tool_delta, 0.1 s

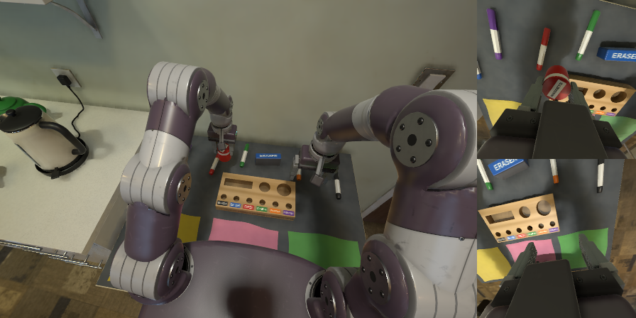R 212 568 335, 0 100 3, 99 0 -16, 86. L -56 658 506, -1 100 0, 99 1 -16, 51. Base. Head 10 55. Camera 1610, 0 82 58, 100 0 0

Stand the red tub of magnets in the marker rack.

R536523513500505500496 L486543501499500500490 B500500500
